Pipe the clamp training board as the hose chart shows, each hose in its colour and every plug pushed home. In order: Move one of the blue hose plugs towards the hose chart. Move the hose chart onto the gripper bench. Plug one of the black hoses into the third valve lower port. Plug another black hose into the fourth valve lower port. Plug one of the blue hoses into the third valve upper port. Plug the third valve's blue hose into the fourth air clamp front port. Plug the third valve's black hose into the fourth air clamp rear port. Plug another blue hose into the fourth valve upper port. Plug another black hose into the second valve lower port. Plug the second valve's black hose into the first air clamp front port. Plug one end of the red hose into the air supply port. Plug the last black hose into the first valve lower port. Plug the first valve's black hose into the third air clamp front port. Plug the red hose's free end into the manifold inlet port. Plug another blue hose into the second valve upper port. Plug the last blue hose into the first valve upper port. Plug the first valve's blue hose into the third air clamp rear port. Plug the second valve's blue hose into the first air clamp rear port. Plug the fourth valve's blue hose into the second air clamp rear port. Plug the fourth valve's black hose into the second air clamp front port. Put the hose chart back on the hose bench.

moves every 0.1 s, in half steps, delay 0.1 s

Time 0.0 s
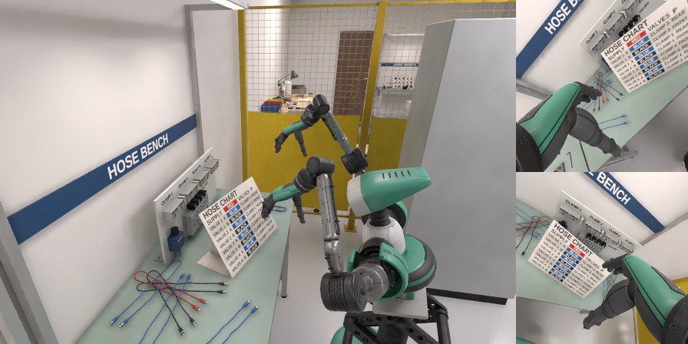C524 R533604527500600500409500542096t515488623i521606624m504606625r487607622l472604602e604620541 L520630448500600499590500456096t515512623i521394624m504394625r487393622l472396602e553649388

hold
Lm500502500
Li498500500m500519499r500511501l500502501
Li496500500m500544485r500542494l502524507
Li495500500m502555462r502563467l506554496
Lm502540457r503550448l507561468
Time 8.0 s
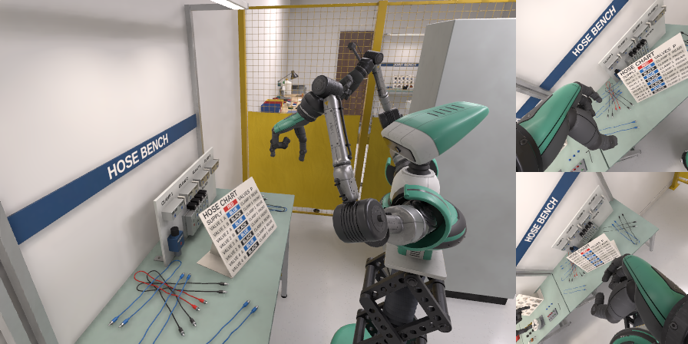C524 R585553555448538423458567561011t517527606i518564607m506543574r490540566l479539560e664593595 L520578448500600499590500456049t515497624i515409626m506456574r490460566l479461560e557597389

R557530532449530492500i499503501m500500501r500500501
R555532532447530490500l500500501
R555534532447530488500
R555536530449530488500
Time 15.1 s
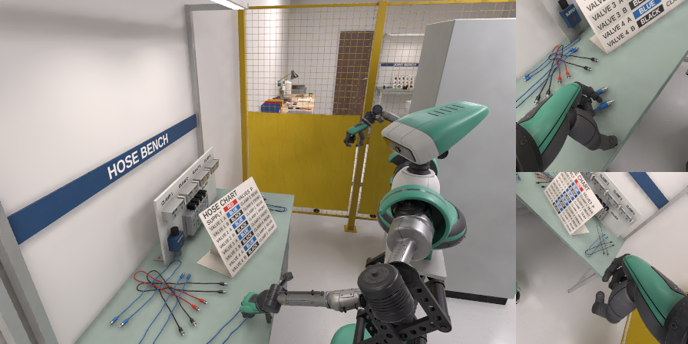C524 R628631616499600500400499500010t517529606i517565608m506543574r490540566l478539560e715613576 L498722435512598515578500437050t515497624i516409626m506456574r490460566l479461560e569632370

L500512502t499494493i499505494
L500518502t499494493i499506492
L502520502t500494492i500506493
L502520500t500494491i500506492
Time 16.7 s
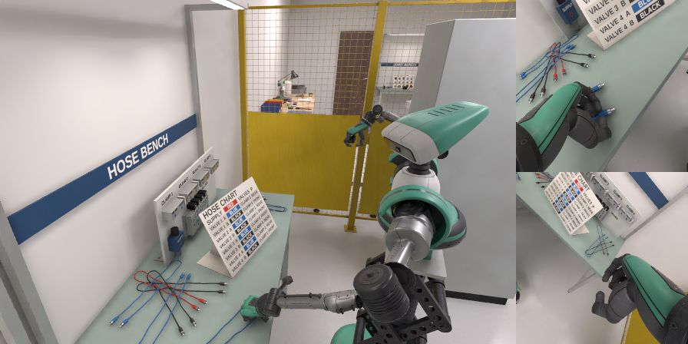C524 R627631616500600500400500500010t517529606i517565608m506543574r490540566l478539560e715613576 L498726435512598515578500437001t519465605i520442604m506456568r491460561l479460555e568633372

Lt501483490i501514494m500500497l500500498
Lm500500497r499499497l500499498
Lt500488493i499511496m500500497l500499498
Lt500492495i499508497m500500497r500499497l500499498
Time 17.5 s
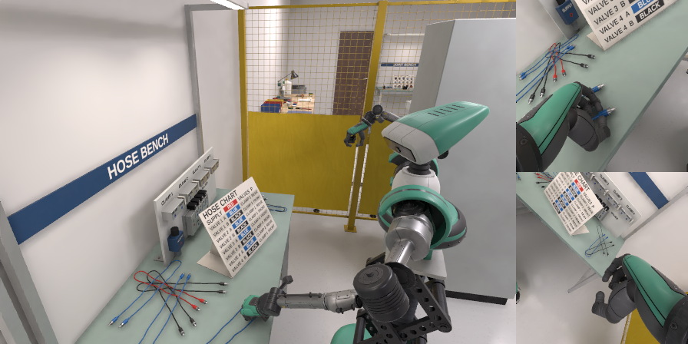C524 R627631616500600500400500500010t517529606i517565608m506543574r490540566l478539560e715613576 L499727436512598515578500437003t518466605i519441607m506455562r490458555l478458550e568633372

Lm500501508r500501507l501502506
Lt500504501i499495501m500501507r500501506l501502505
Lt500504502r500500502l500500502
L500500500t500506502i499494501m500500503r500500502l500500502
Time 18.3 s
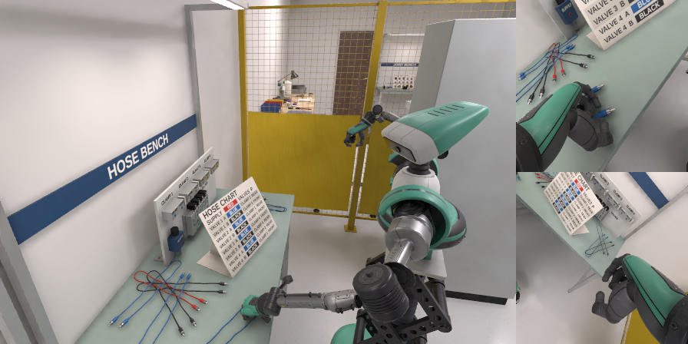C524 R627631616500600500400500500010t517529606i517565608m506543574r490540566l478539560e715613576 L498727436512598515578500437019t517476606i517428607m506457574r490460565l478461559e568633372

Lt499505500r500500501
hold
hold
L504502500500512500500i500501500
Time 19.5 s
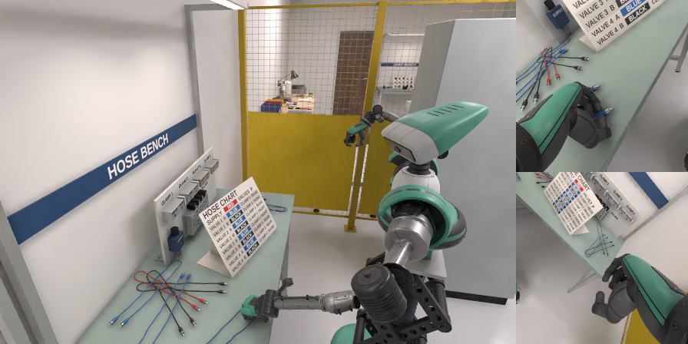C524 R627631616500600500400500500010t517529606i517565608m506543574r490540566l478539560e715613576 L499727436514598515572500430000t518464604i520441605m506457568r490460560l479460554e567634372

Lt502486492i502516491m500500497l500499498
Lt502484492i502518490m500500497r500499498l500499498
Lt502484491m500499498l500499498
L502502500m500499498
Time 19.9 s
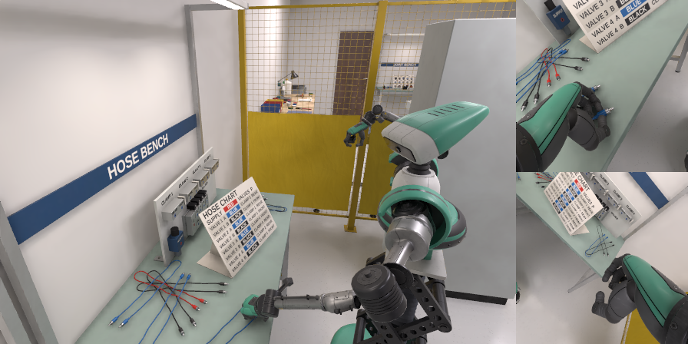C524 R627631616500600500400500500010t517529606i517565608m506543574r490540566l478539560e715613576 L499727436514598515572500430000t518463605i519442606m506456564r490459557l478459552e567634372

L502504500498502500500i504518488m500499499r499499499
Lm500499499
L502502500
L502494500500500500500r500498499
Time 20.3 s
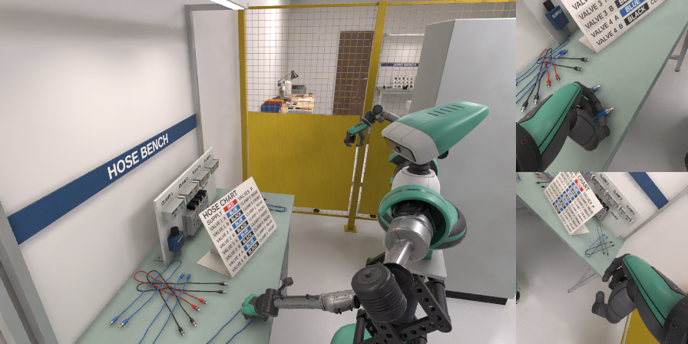C524 R627631616500600500400500500010t517529606i517565608m506543574r490540566l478539560e715613576 L499727436514598514571500430000t518463605i519442607m506455563r490458557l478458551e567634372

L502480502
L500460502t502486492i504516489
L500444500t501491495i503512492m500500499r500499499l500499499
L502434500t501495498i502509495
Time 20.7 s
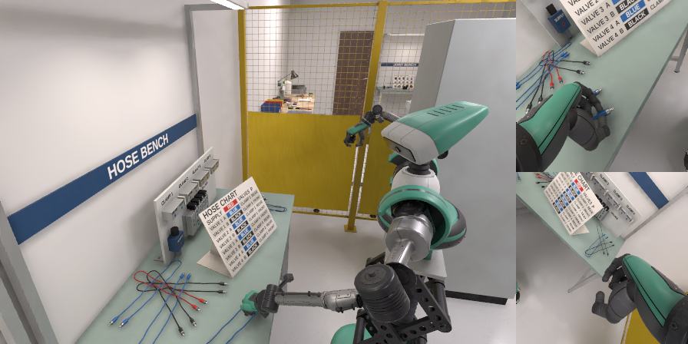C524 R627631616500600500400500500010t517529606i517565608m506543574r490540566l478539560e715613576 L499720436514598514571500430000t518464605i518443607m506455562r490456556l478458551e569632370

L500436500
L500462500i502509494
L500486500500500500500t500494497m500500501l500501501
L500500500r500501500
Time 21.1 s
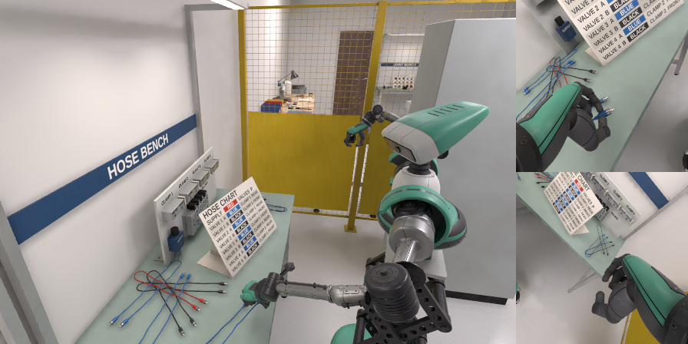C524 R627631616500600500400500500010t517529606i517565608m506543574r490540566l478539560e715613576 L500711436514598514571500430001t518465605i519443607m506455562r490456555l478458550e572629368

hold
L501500506500498500500l501500500
L504500523500494500500
L508502541500490500500
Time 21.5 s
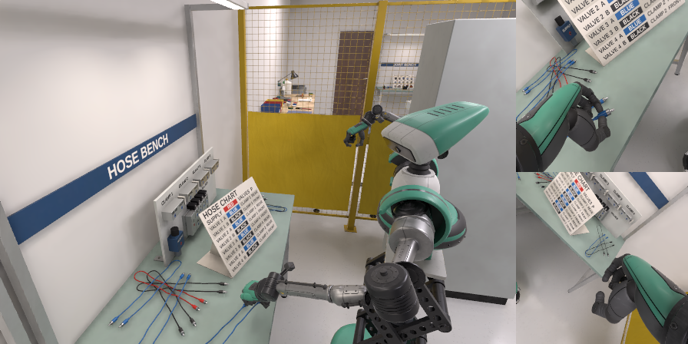C524 R627631616500600500400500500010t517529606i517565608m506543574r490540566l478539560e715613576 L500711438514598514572500431001t518465605i519443607m506455563r490457555l478458551e571629368

L512504560500486500500
L516502576500484500500
L520502595500482500500
L521502603500480500500
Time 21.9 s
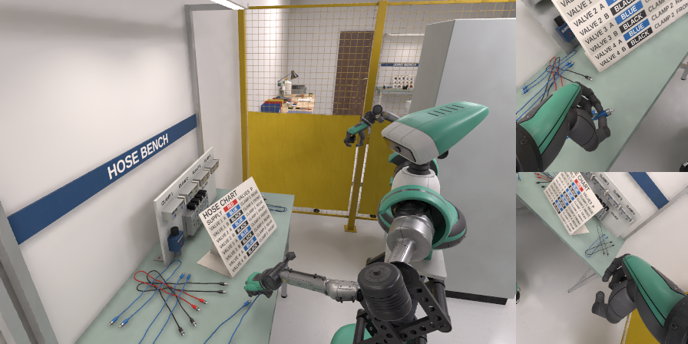C524 R627631616500600500400500500010t517529606i517565608m506543574r490540566l478539560e715613576 L503712453512598515579500439001t518465605i519443607m506455563r490457555l478458551e567632372

L521504607500478500500
L520504609500478500500t500492497i502510493e452524551
L524508609500478500500
L522510609500478502500t501490496i503511492
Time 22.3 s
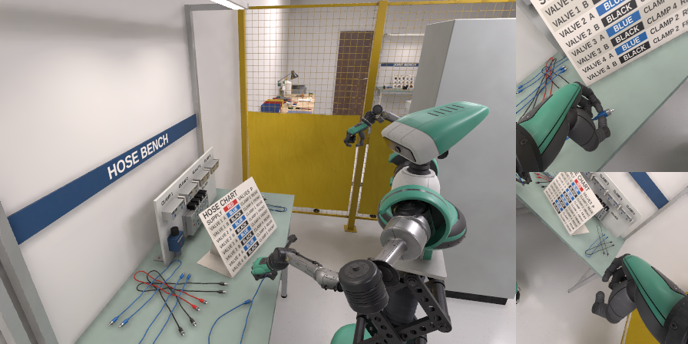C524 R627631616500600500400500500010t517529606i517565608m506543574r490540566l478539560e715613576 L507713475510598517587499451001t517465605i519443606m506455563r490457555l478458551e558637382

L524516609500478502500t501492497i502510493
L522516609500478502500t501494498i502509494
L521518607500476500500t501491497i503510493e464544595
L521520601500474500500t501489495i503512492e469540597
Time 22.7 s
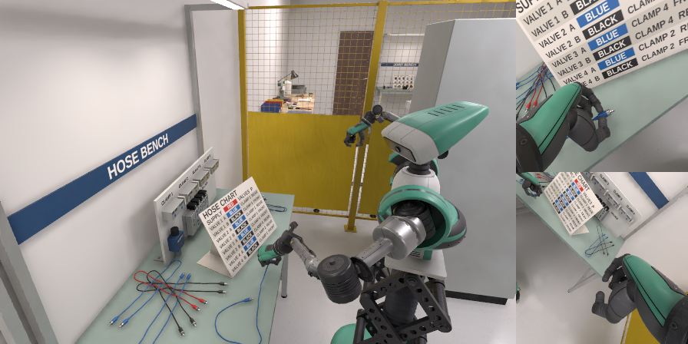C524 R627631616500600500400500500010t517529606i517565608m506543574r490540566l478539560e715613576 L512717497507598518594499466001t518466606i521444606m506455563r490457555l478458551e550646399

L518522589500474502500t501486493i501513491e480538592
L516524570500478502500t503483489i499513491e489536579
L512524552500486500500t503482489i503514490e497528560
L508526533500492500500t502486492i502510493m500500499r500499500e502522540
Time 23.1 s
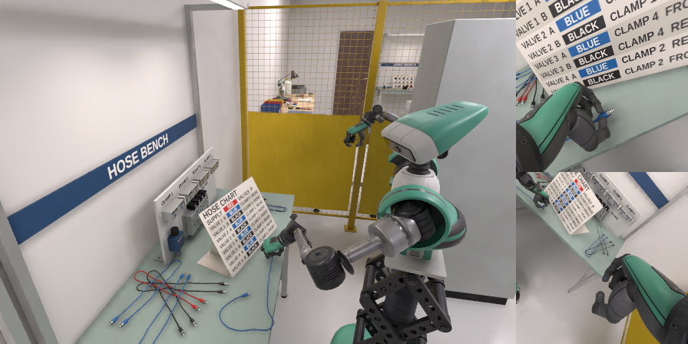C524 R627631616500600500400500500010t517529606i517565608m506543574r490540566l478539560e715614576 L515722512504598519598499480001t517466607i519445605m506455563r490457555l478458551e547653415

L502524514t501491495i501507496l500500499e502512520
L502522502t501492495i501506496
L500514498
L500506500l500500501
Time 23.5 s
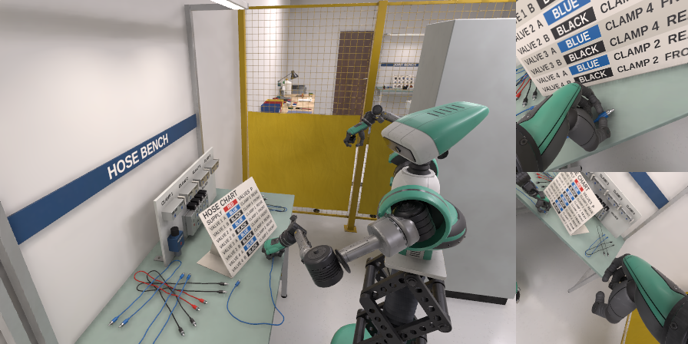C524 R627631616500600500400500500010t517529606i517565608m506543574r490540566l478539560e715614576 L515726514504598519598500482002t518466607i519444605m506455562r490456555l478458550e547655418

Lt501490495i502508496m500500501
L498504500t501488494i502510495
Lt501486492i501511493
Lt502484491i499513492
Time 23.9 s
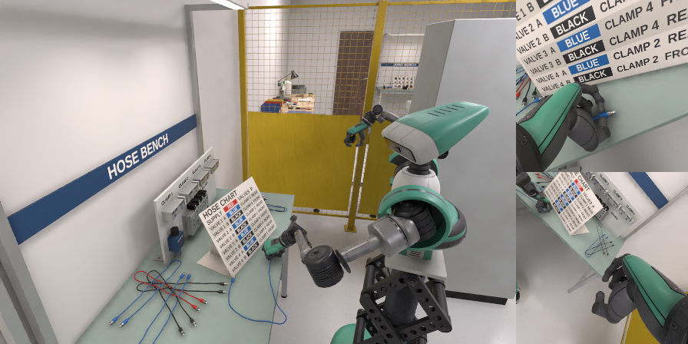C524 R627631616500600500400500500010t517529606i517565608m506543574r490540566l478539560e715614576 L515726515504598519598500482001t517466607i525445605m506455563r490456556l478458551e547655418

Lt503481489i497513491
L500500500t504481489i501516490
Li503516489
hold
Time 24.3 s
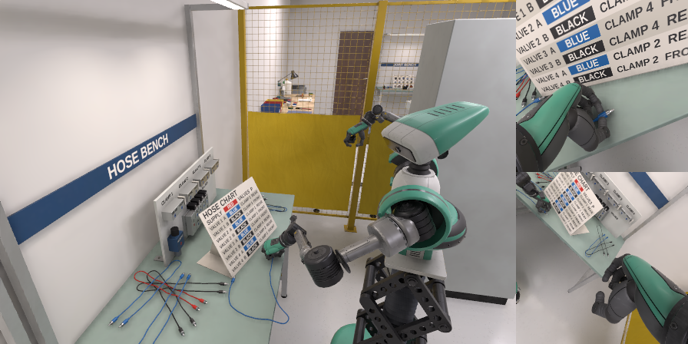C524 R627631616500600500400500500010t517529606i517565608m506543574r490540566l478539560e715614576 L515726515504598519598500482001t517466606i519444606m506455563r490456556l478458551e547655419

hold
L500500500
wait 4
Lt502489494i502510494
Lt500499500i500501500
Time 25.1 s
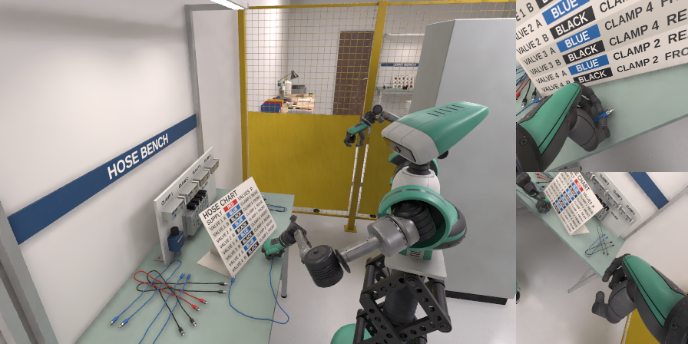C524 R627631616500600500400500500010t517529606i517565608m506543574r490540566l478539560e715614576 L515726515504598519598500482001t517466606i521444606m506455563r490456556l478458551e547655419

Lt500501500i499499500
Lt500502500i497498500
Lt500503500i499498499
Lt500504501i499497500
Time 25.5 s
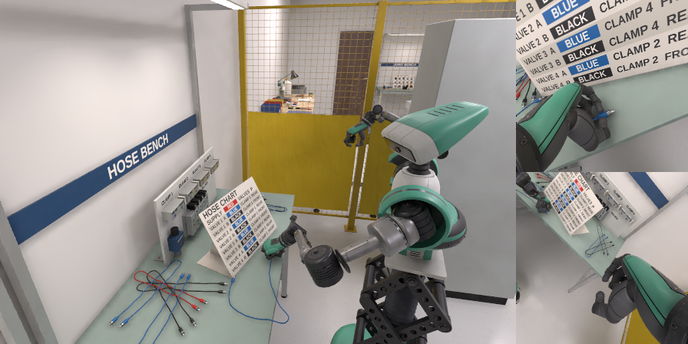C524 R627631616500600500400500500010t517529606i517565608m506543574r490540566l478539560e715614576 L515726515504598519598500482004t517468606i519442606m506455563r490456556l478458551e547655419

Lt500504500i499495501m500501504r500501502l500501501
Li499495501m500501506r500503504l501502505
Li499496501m500500506r500503507l501501504
Lm500500506r500501504l501502504
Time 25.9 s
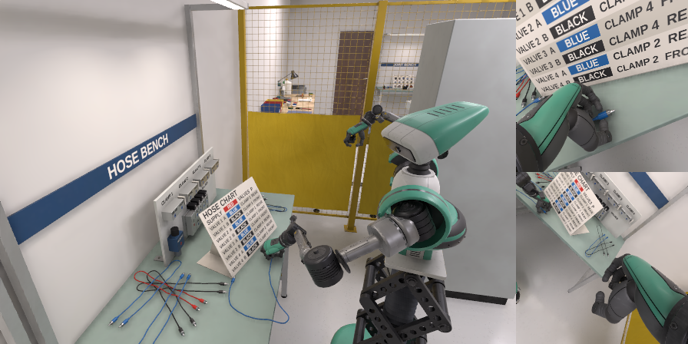C524 R627631616500600500400500500010t517529606i517565608m506543574r490540566l478539560e715614576 L515726515504598519598500482011t517472606i518436607m506456568r490459560l478460555e547655419

Lm500501505r500500502l501502503
L500498496m500501504r500500502l501501503
L502492496m500500502
L500480498r500500502
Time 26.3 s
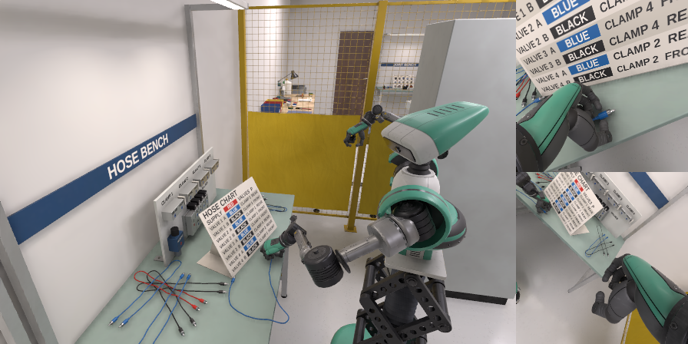C524 R627631616500600500400500500010t517529606i517565608m506543574r490540566l478539560e715614576 L515726514504598519598500482011t517472606i518435607m506457573r490459563l479461558e547655418

L497468494m500500501r500500502l500500501
L494460479l500500501
L495452473r500500502l500500501
L496440483
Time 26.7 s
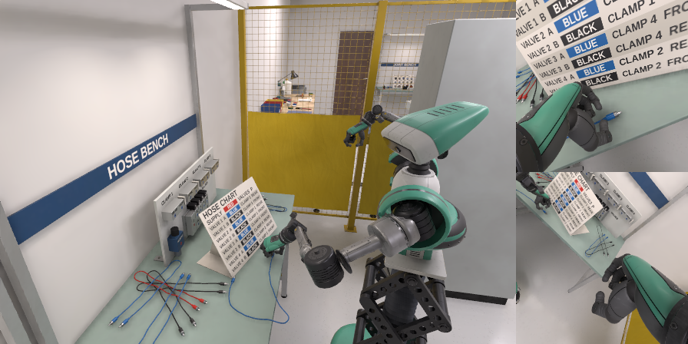C524 R627631616500600500400500500010t517529606i517565608m506543574r490540566l478539560e715614576 L514718511504598519598500482011t517472606i518435607m506457574r490459565l479461559e547652414

L500444496
L502468500
hold
hold
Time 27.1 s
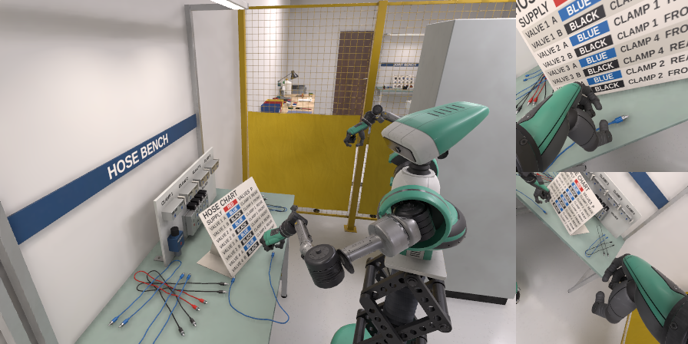C524 R627631616500600500400500500010t517529606i517565608m506543574r490540566l478539560e715614576 L514710510504598519598500482011t517472606i518435607m506457574r490459566l479461559e546649412

hold
L506482501500502498500e496488500
L512462503498504496500e492478499
L519438512493510491500e487468509
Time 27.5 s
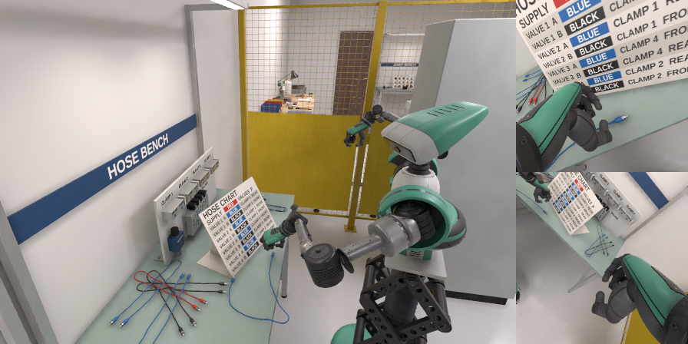C524 R627631616500600500400500500010t517529606i517565608m506543574r490540566l478539560e715614576 L515707511505598519598499481011t517472606i518435607m506457574r490459566l479461559e545647412

L525422527490516485500e483464524
L527402547488520483500e479456548
L527392563486520480500
L526386575484522478500
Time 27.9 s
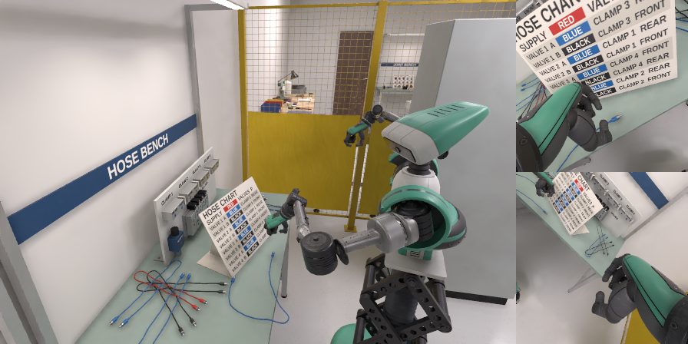C524 R627631616500600500400500500010t517529606i517565608m506543574r490540566l478539560e715614576 L521689519518598510594486470011t517472606i518435607m506457574r490459566l479461559e541639420

L526388579486522478500
L524388579486520480500
L524390577486520480500
L526392575486520480500
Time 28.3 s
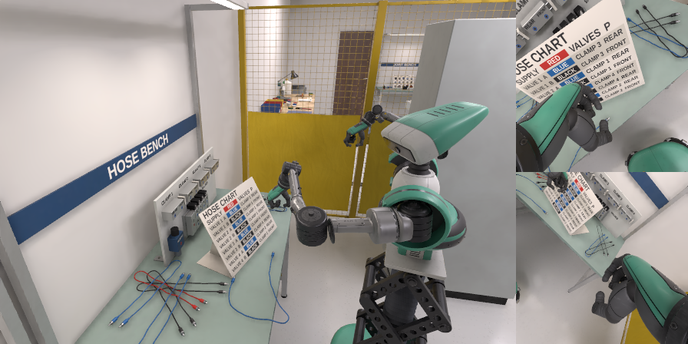C524 R627631616500600500400500500010t517529606i517565608m506543574r490540566l478539560e715614576 L526666534533594496585469459011t517472606i518435607m506457574r490459566l479461559e540629442

L528396572486522480500
L528404561488520481500e539434603
L523414549490518483500e545438589
L515430528493512489500e536448556
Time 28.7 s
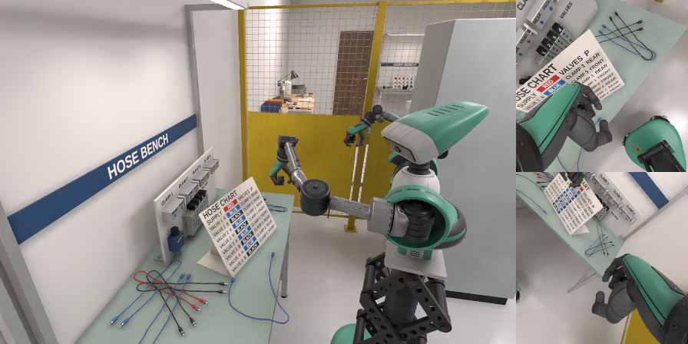C524 R627631616500600500400500500010t517529606i517565608m506543574r490540566l478539560e715613576 L532646547544588482573453451011t517472606i518435607m506457574r490459566l479461559e548616463

L511450511496506496500e523466531
L504472500e507482511
L500488498500500500500e504494502
hold
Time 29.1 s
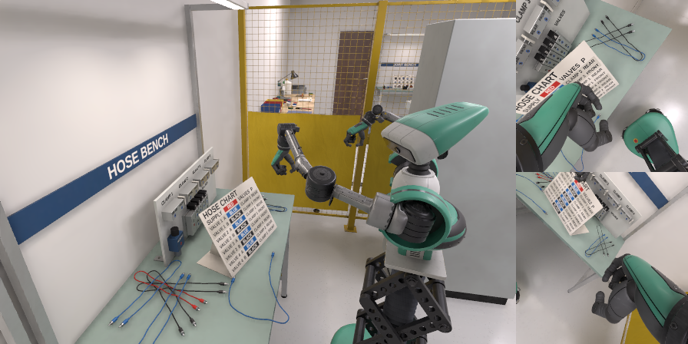C524 R627631616500600500400500500010t517529606i517565608m506543574r490540566l478539560e715614576 L534639548545587479571451449011t517472606i518435607m506457574r490459566l479461559e551612467

hold
Li500499501
Lt501502504i499495506m500500504r500501501
Lt501513514i498483515m499498519r500504511l501501504
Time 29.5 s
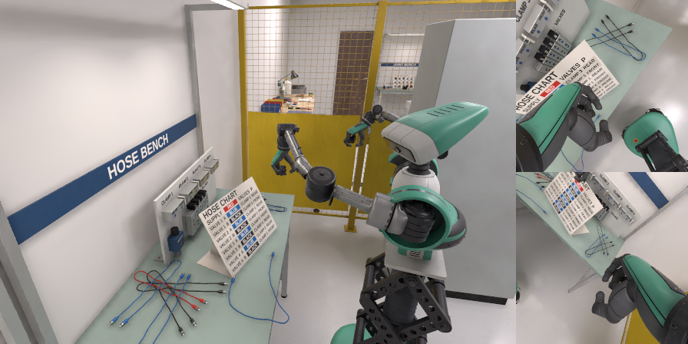C524 R627631616500600500400500500010t517529606i517565608m506543574r490540566l478539560e715614576 L534639548545587479571451449012t517472607i518434610m506457575r490459566l479461559e551612467

Lt501524518i501469517m498478542r498489540l501499526
Lt499533512i503467509m498445545r496454553l497476546
Lt498526503i502480500m499447528r497436540l491442539
Lt497515499i503491498m500465508r499448514l492442517
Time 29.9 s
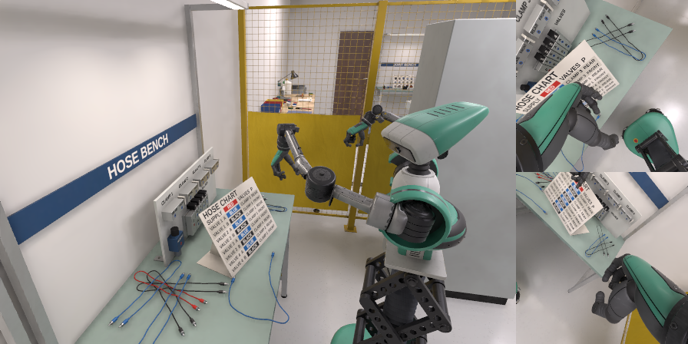C524 R627631616500600500400500500010t517529606i517565608m506543574r490540566l478539560e715614576 L534639548545587479571451449086t517505625i519397625m504411626r487421622l475437607e551612467

Lt498507498m500483499r501477500l495460496
Lr501490498l500486495
Ll501494497
Lm500498500l501497498
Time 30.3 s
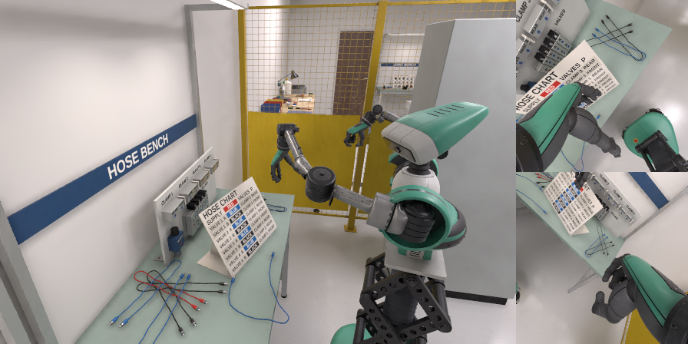C524 R627631616500600500400500500010t517529606i517565608m506543574r490540566l478539560e715614576 L534639548545587479571451449096t515512623i521394624m504395625r488395622l472398604e551612467

B503503499
Lt501501500 B509508497
Lt502501500 B516514495
B522519494
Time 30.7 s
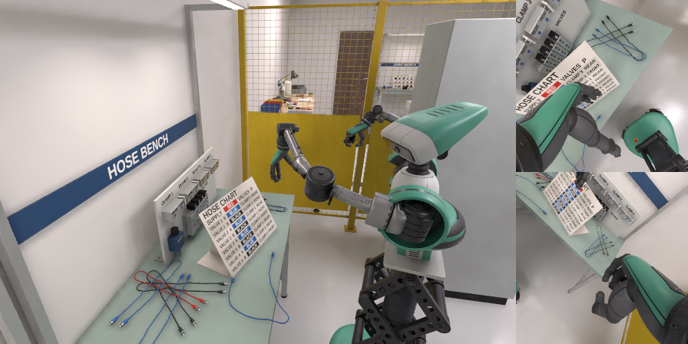C524 R626631616499600500400499501010t517529606i517565608m506543574r490540566l478539560e712614574 L532639548544587478571451449096t516512623i521394624m504394625r488394621l472396602e547612466

Lt499500500 B528524492
B534529491
B538533489
L498500500 B541535488
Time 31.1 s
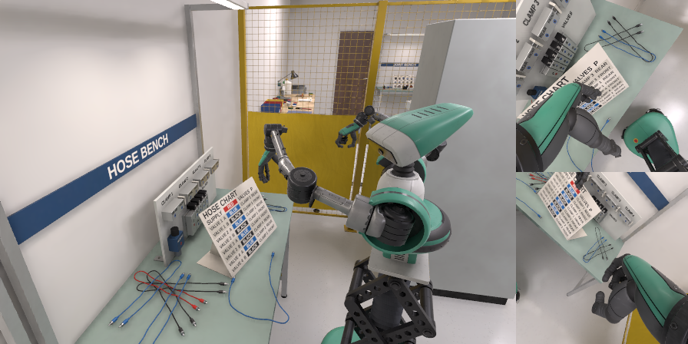C524 R611631611499600500400499503010t517529606i517565608m506543574r490540566l478539560e697614568 L516639546544587477569451447096t515512623i521394624m504394625r488394621l472396602e530612464

B543537487
B545538487
B545538487
B544537488
